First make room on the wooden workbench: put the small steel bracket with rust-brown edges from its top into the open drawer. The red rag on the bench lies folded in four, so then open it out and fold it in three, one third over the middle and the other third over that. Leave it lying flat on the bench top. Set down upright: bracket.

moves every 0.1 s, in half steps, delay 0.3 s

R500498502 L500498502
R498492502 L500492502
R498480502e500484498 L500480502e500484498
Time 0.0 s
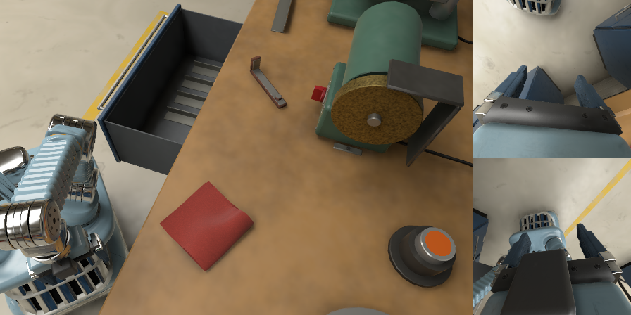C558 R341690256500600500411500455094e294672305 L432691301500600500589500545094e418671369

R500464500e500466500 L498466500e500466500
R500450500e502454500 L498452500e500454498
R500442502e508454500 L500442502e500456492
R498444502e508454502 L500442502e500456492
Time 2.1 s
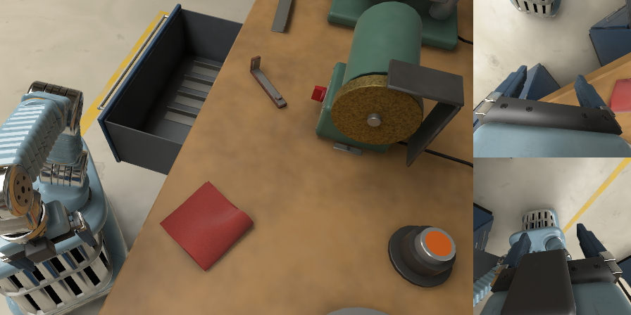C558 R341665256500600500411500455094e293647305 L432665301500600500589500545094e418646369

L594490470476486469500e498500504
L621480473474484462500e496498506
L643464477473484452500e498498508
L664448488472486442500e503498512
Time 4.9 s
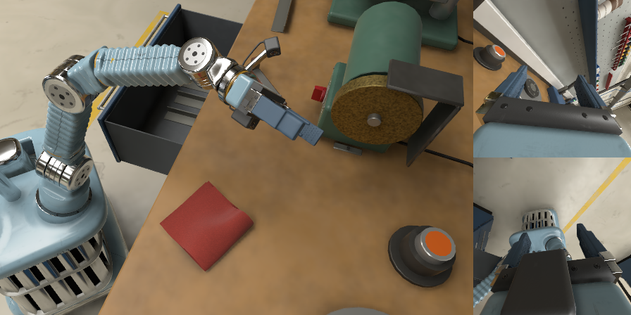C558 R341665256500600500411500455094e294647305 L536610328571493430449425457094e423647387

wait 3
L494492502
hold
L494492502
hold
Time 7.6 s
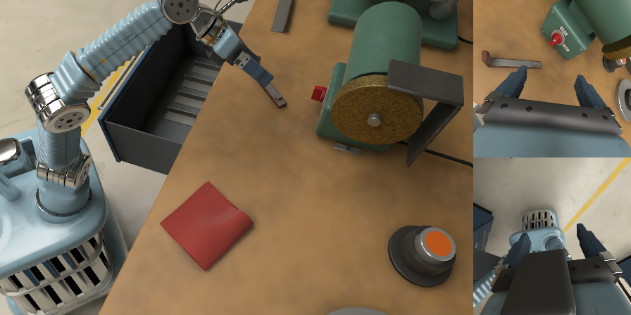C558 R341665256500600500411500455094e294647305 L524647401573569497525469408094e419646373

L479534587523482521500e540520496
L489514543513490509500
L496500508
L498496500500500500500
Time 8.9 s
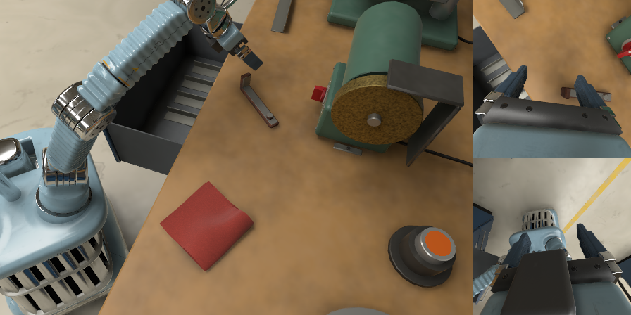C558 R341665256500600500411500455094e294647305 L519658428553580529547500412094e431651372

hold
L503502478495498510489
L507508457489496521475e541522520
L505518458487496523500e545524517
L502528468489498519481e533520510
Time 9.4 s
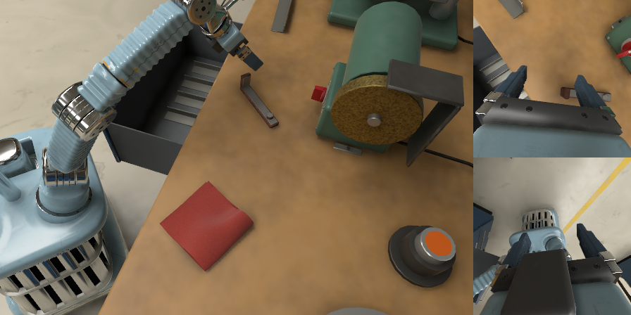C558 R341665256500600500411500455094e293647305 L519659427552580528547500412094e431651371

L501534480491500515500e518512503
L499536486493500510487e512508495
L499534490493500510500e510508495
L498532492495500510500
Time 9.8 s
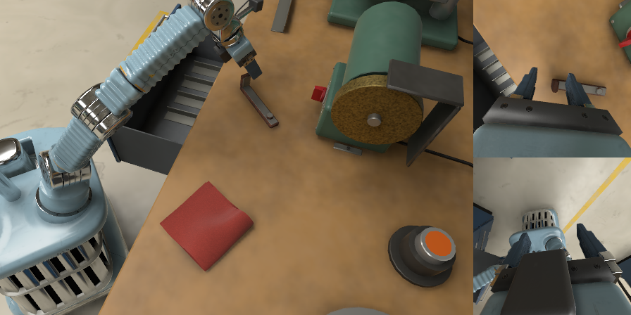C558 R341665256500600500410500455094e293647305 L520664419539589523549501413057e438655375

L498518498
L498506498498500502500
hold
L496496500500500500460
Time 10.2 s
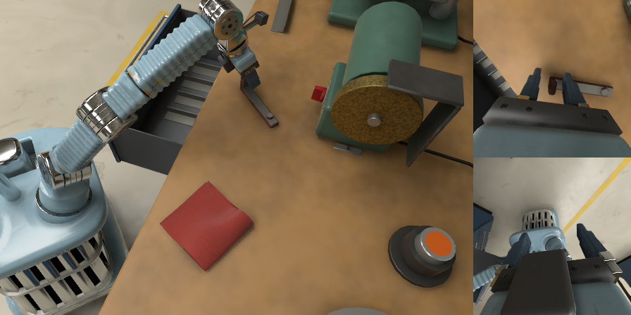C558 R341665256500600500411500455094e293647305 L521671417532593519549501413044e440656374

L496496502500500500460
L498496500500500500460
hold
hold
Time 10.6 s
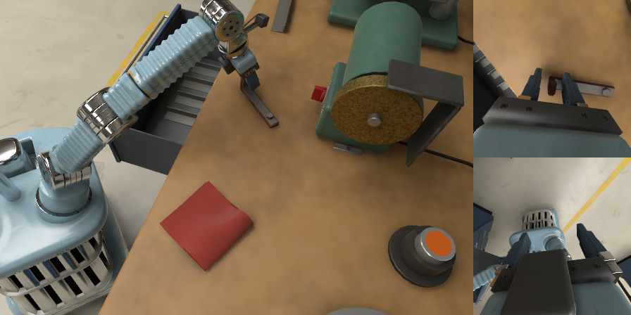C558 R341665256500600500410500455094e293647305 L521672417532593519549501413041e441657374

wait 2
L498492502
L498486502
L496472502
L496462500
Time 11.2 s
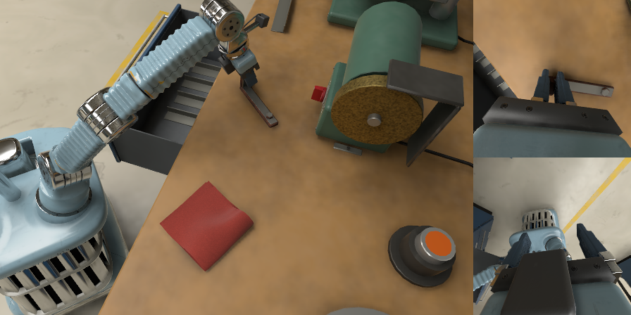C558 R341665256500600500411500455094e293647305 L521672417532593519549501413016e441657374

L496468500
hold
hold
L498494500498500498500
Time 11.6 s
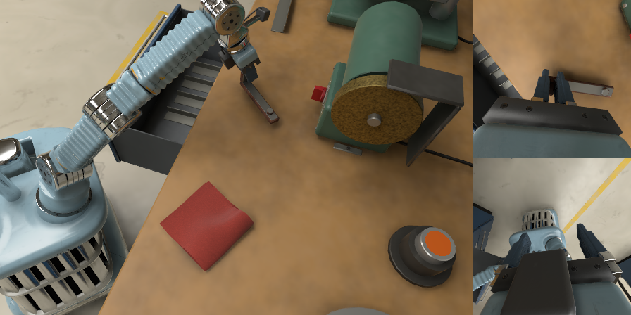C558 R341665256500600500410500455094e293647305 L521667417532593519549501413016e442658377

hold
hold
hold
L470492536500516498500
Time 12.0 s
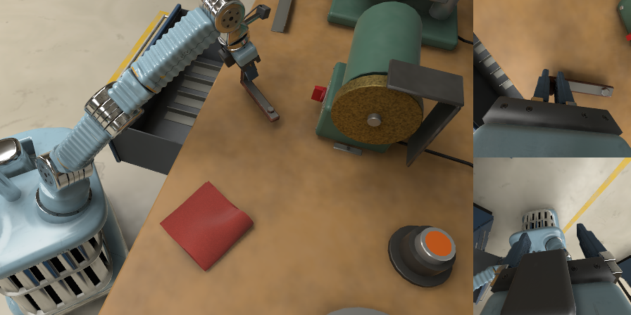C558 R341665256500600500410500455094e293647305 L521666417532593519549501413016e443658379

L444492569500534500500
L427490591498544500500e454470535
L429492588498544500500e463478546
L431492586498542498500e467484556
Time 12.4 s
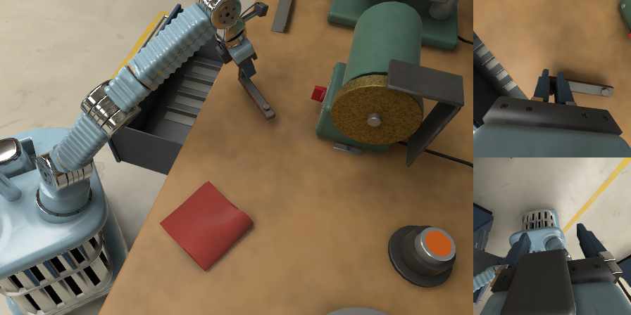C558 R341665255500600500411500455094e293647305 L517666421534593517543501410016e441657379

L431492584500540500500e474492564
L438496572500538500500e479498555
L445500559500536500500e477496551
L452510543498532500500e482498535
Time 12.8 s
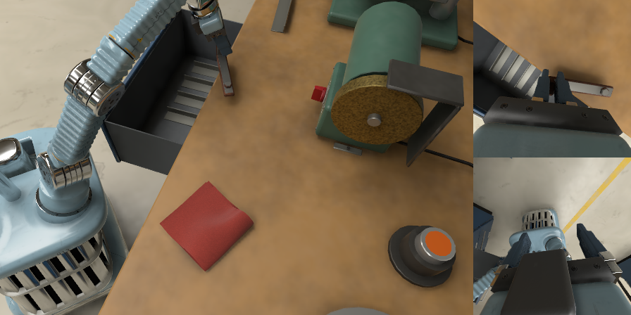C558 R341665256500600500410500455094e293647305 L504665440537593505513500401016e432651388

L465520520498524500500e506504498
L478526499500518500500e520506469
L483526489500516500500
L481528489500514500500
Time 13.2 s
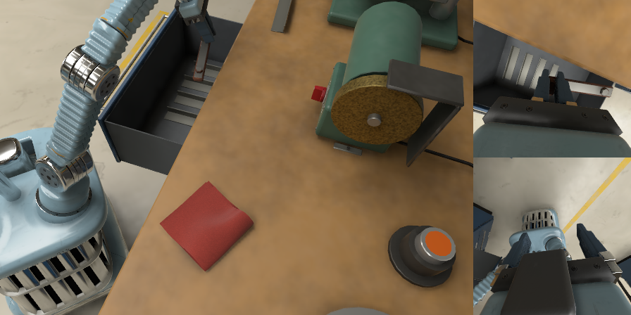C558 R341665256500600500410500455094e294647305 L493667451537593495488500401016e428650399

L479530491498514500500
L479540485498518500500
L472570472498528500500
L465600454500540500500
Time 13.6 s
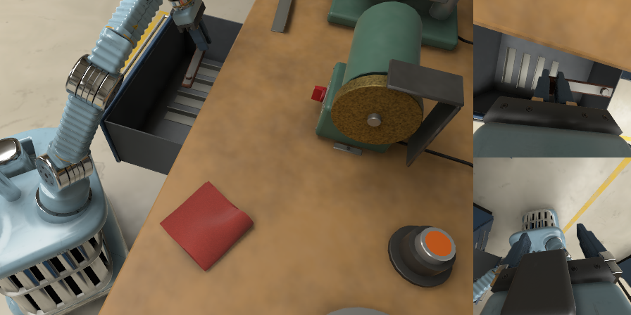C558 R341665256500600500411500455094e294647305 L491673450537593492478501402016e432651392

L461614444500544502500
L458612442498546502500
L459612444498546502500
L459612446498546502500
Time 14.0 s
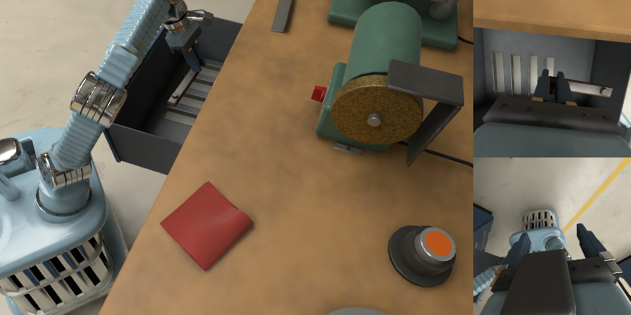C558 R341665256500600500410500455094e294647305 L485691443535592484456501410016e436653381

L461614448500546502500
L465612456500540502500
L476616471498524502500
L487614487
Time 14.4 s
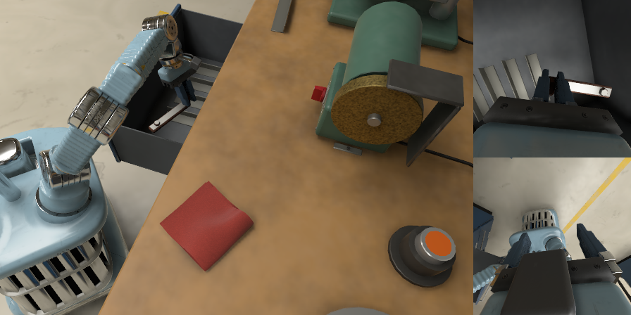C558 R341665256500600500411500455094e294647305 L478712432529592475432501427016e437654371

L494588496500502502500
L498554500
L498532502
L498524502
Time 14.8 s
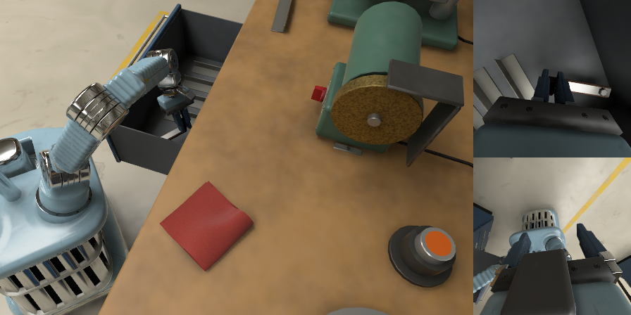C558 R341665256500600500411500455094e294647305 L473740426523592469419500441016e436654373

L498516500
L498510500
L498504502
L498502500
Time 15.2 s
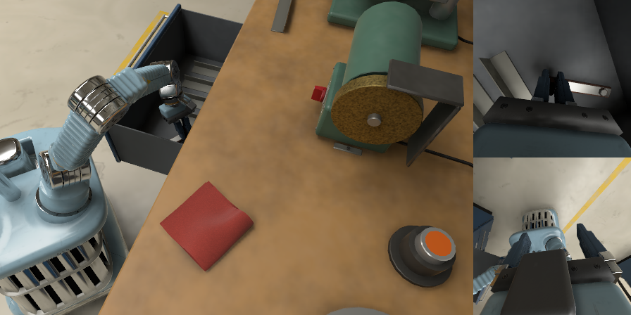C558 R341665256500600500410500455094e294647305 L473748426522593470419500441016e436653378

hold
hold
L500504500500500500524
hold
L500500500
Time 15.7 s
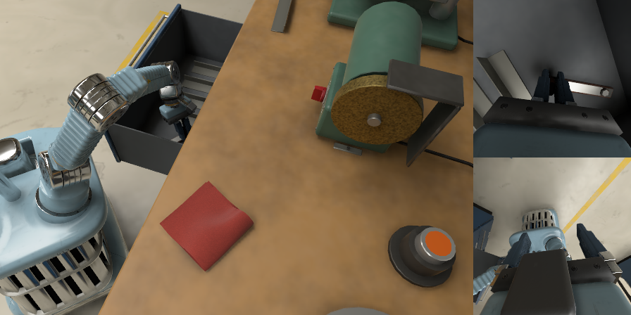C558 R341665256500600500411500455094e294647305 L473749426522593470419500441016e436653379

hold
L498490500
L498466500
L500438502500498500500
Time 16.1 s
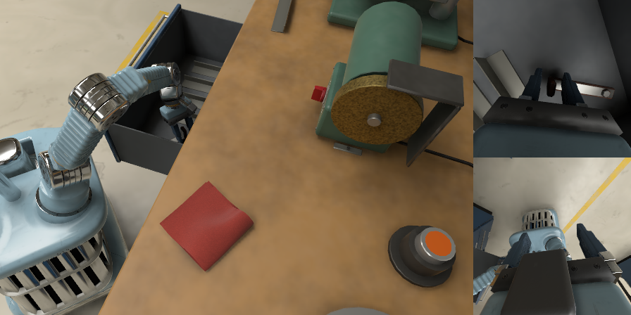C558 R341665256500600500411500455094e294647305 L473749426522593470419500441040e436653380

L502414504502496500500
L502398508502492500503
L505380514500486502500
L509366517500480502503
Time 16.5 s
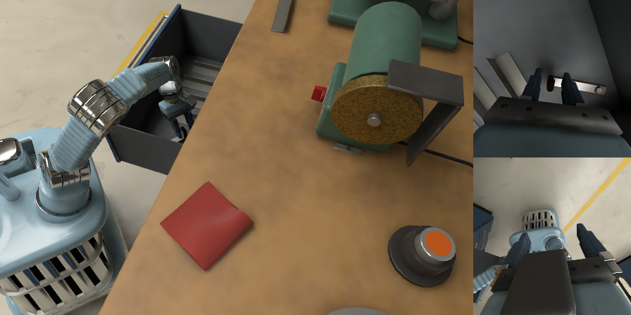C558 R341665256500600500410500455094e294647305 L473741426522593470420500440040e436654376

L511360517500480502500
L515358511502480502503
L526362494500478500500
L540370474500478500500
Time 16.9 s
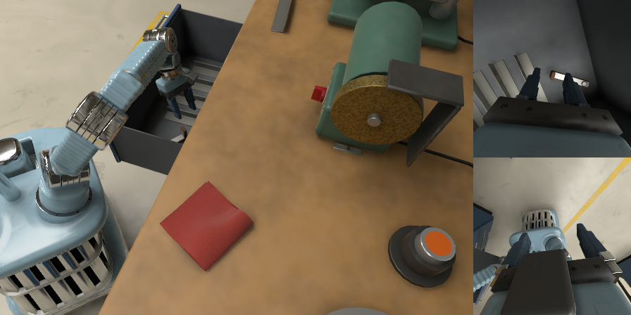C558 R341665256500600500411500455094e294647305 L475717429524594475427500432046e437655368

L551380453498480498500e492496496
L559386440498482498504e476486501
L562392434498482496500e467478512
L566390432498482496500e466476528
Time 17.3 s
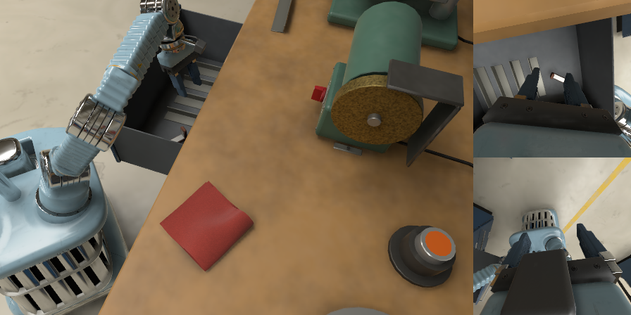C558 R341665256500600500410500455094e294647305 L482689426527594480438501422049e436655367

L566392430496482496500e473478546
L562398424496480496504e485484551
L549420409498476494500e489492519
L535442390498472492500e485496477
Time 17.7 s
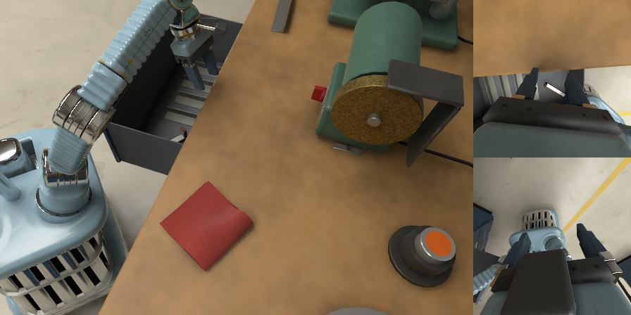C558 R341665256500600500411500455094e294647305 L493670414530594482447501415053e431652370

L519474375497470490500e467496424
L500498374497470490500e449500391
L490514372499470490500e435504386
L487518379499470490500e439512393
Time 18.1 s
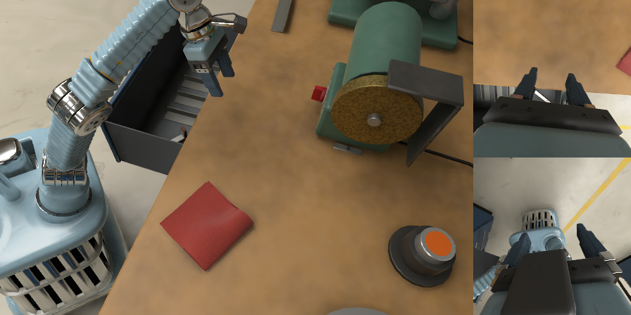C558 R341665256500600500410500455094e294647305 L504654392536592487464501407057e428649373

L489520378500470492500e446522405
L489520378500470492500e453526415
L489520376500472492500
L487518377498472492500e468536430
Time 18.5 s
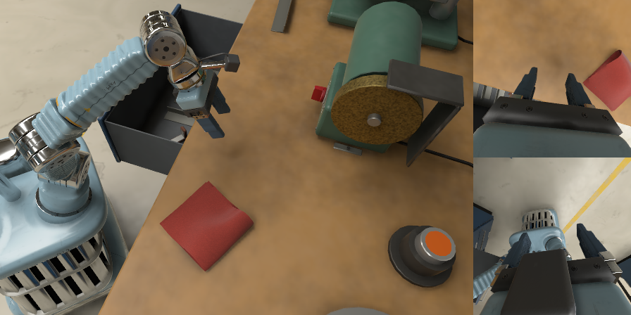C558 R341665256500600500411500455094e294647305 L502657366544590495485502401057e416650351

L489520376498472492500e476536439
L489522382498472492500e484540441
L490530402500476494500
L494538430500482496500
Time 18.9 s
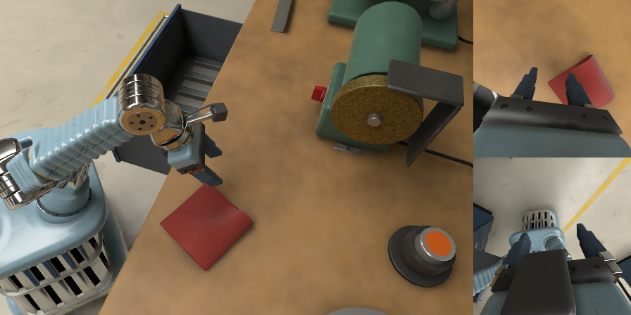C558 R341665255500600500410500455094e293647305 L500662340549587504506502400057e408657335

L496544462
L497542488
L498526502498500500500
hold
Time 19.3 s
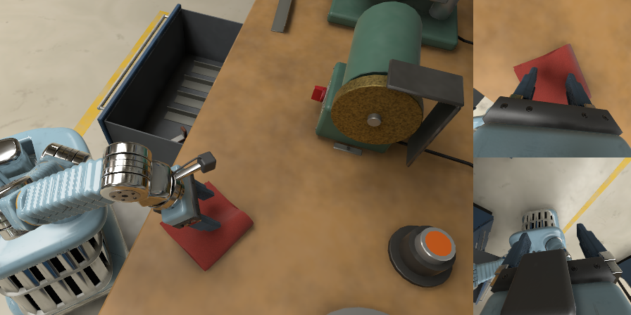C558 R341665255500600500411500455094e293647305 L499669321552585513522501402057e405665323

hold
hold
hold
hold
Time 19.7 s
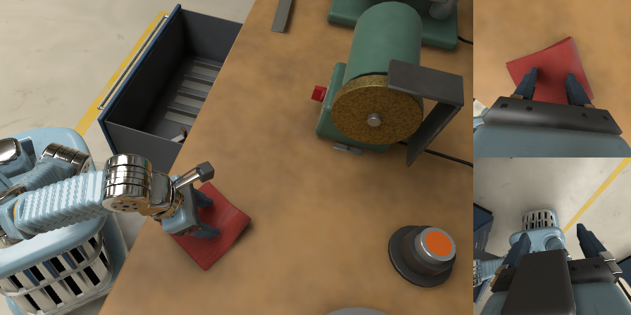C558 R341665256500600500410500455094e293647305 L498674321552585512522500403057e402668320

hold
L517502521502518502500
L534502540502536502500
L545502555500544502500
L545502553500546500497
L545502553502546500496
L545500553502546500500
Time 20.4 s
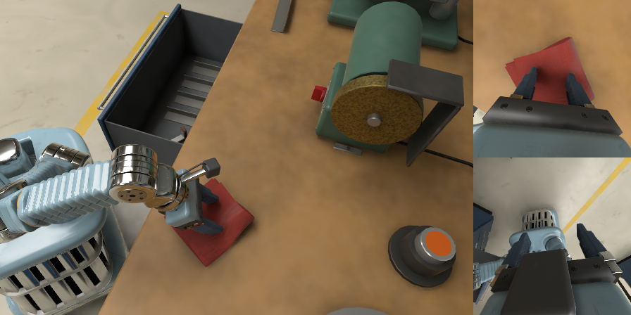C558 R341665255500600500411500455094e293647305 L502674324553585506510500401057e402665323

L545500555502546500503
L546500557500546500500
L543500555500544500500
L545502555500544500500
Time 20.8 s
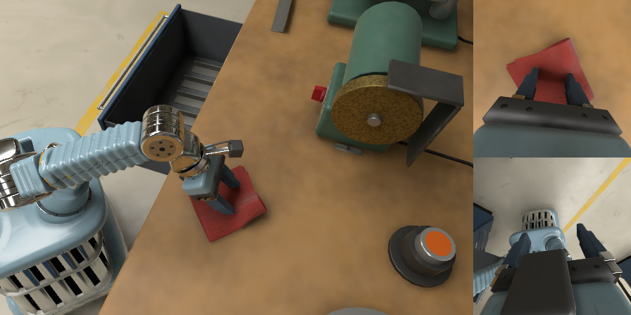C558 R341665255500600500410500455094e293647305 L510674334552585489479500402053e408656335

L543502553502546498500
L543502555502546498500
L541502554502544500500
L539500554500540500500
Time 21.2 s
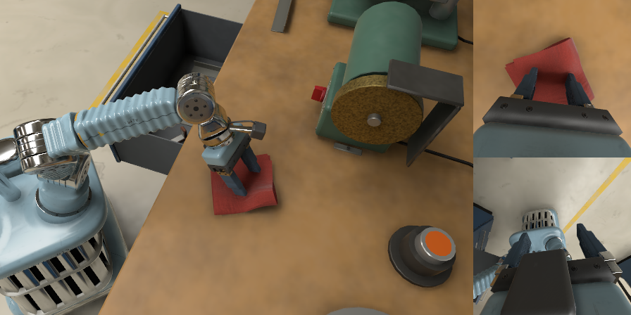C558 R341665256500600500411500455094e293647305 L519674344545585473449499414056e419651351

L526500538500528498500
L511498521
L502486508
L500472506
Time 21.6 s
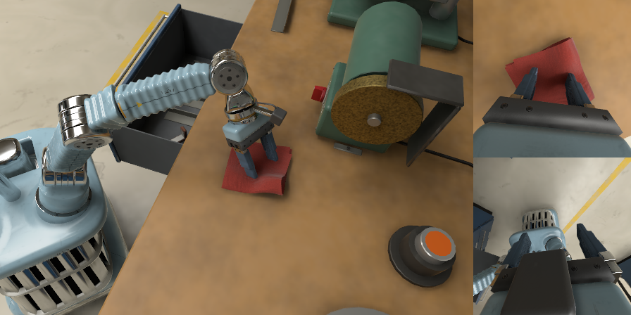C558 R341665256500600500411500455094e293647305 L527674353534585461425499434056e434654367

L503472518496480494500
L506482532487458489500
L507490544483444487500
L509494548483440487500
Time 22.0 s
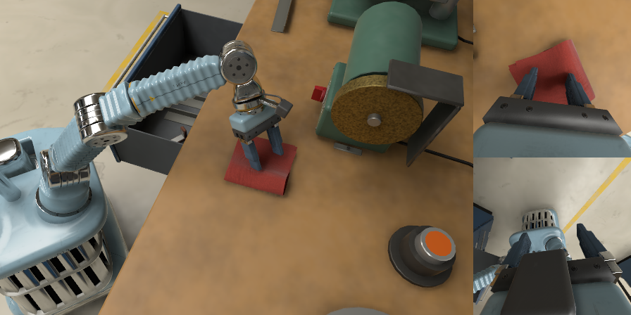C558 R341665256500600500411500455094e294647305 L529672356533585459422500437056e439656370

L509494550483438487500
L507492550483438487500
L502492536489456491500
L499494516
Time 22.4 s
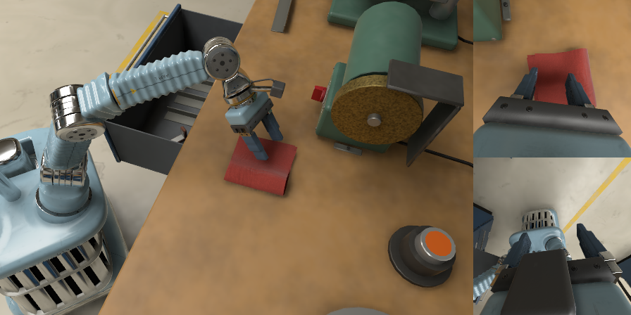C558 R341665256500600500410500455094e294647305 L531670362549579464443498418056e426649368

hold
L500496502500500500500
hold
hold
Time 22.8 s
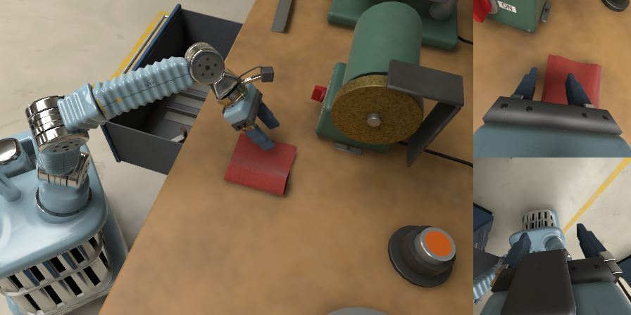C558 R341665256500600500411500455094e294647305 L532669370566572477476492403056e420649360

L496512494
L495526488500502500500
L493520480
L493506476
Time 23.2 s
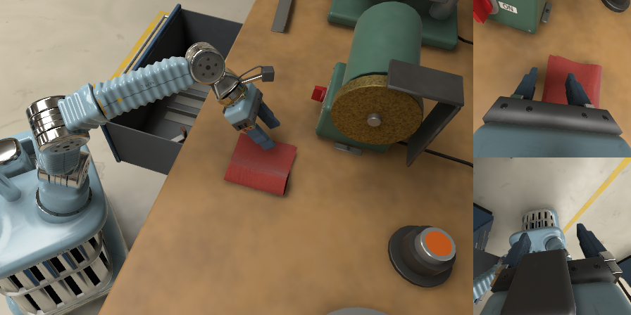C558 R341665256500600500410500455094e293647305 L532669370566572477476492403056e421649360

L493498478
L493496484
L493492488
L495486486
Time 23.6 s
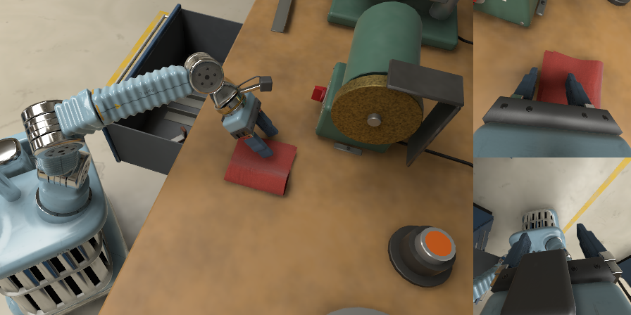C558 R341665256500600500410500455094e293647305 L532673367566572477475492404056e419649357

L495480486496500500500
L495476488490500503496
L496472492472500506500
L498472498455500511490
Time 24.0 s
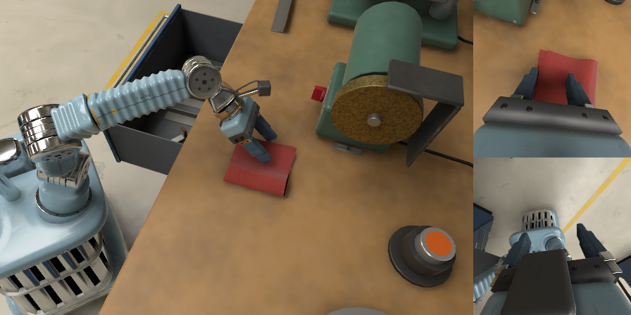C558 R341665256500600500411500455094e293647305 L531672364565572477475492404056e418649355

L501476510435500516500
L503484518425500519484
L501504518443500513500
L499520510474500506472
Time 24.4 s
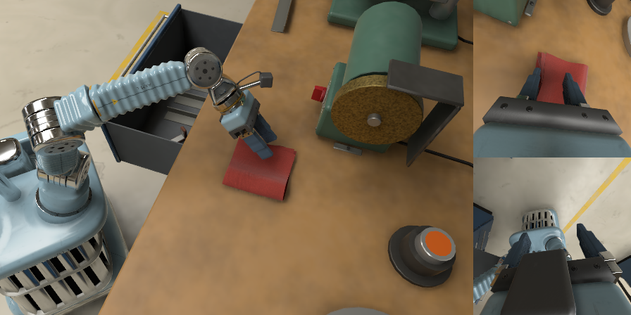C558 R341665256500600500411500455094e293647305 L530668361562569464476474407042e420648361

L500522508498502500500
L503514518506500500500
L501508518506500500500
hold
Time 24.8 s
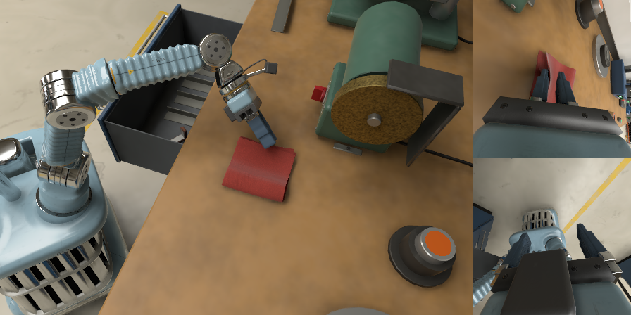C558 R341665256500600500410500455094e293647305 L531668364556557440480439423012e422647375

hold
hold
L498502502508500500500
L498494496532500492500
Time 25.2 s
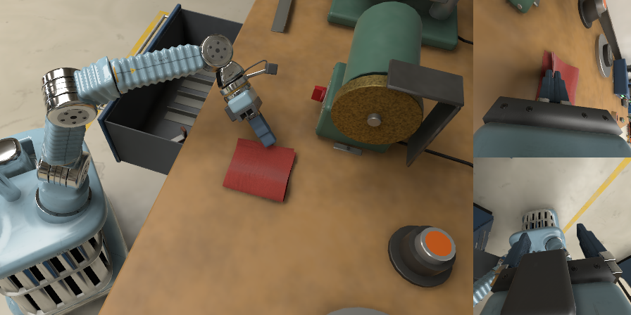C558 R341665256500600500411500455094e293647305 L531670366556558441480440423004e423647377

L495482486557500487500
L490464469579498481500
L487448455591498479500
L482430435591500477500
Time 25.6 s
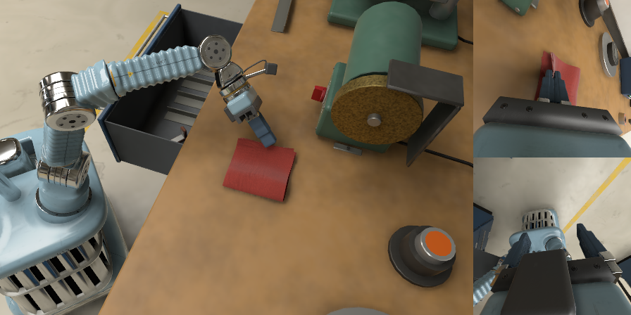C558 R341665256500600500410500455094e293647305 L531669365558562448477450416003e423647374

L480426427579500479500
L477432423549500487500
L477444421522500495500
L479464419508500498500
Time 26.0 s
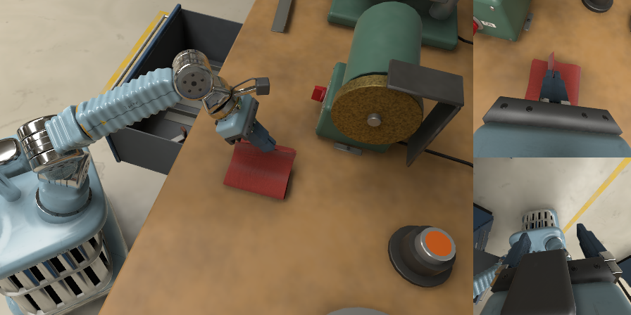C558 R341665255500600500411500455094e294647305 L529658355569572489475509404003e419651351

L479484413506500498500
L476508407512500497500
L474528407516500495500
L475546411520500495500
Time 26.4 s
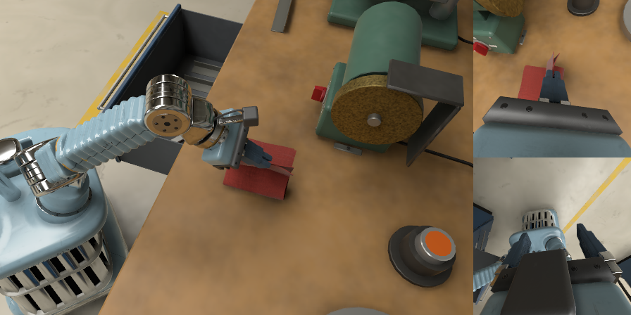C558 R341665256500600500410500455094e293647305 L524649338572569501476527407003e419656341

L477556419522502495500
L480562431524500495500
L483560443524500495500
L487550459520500495500
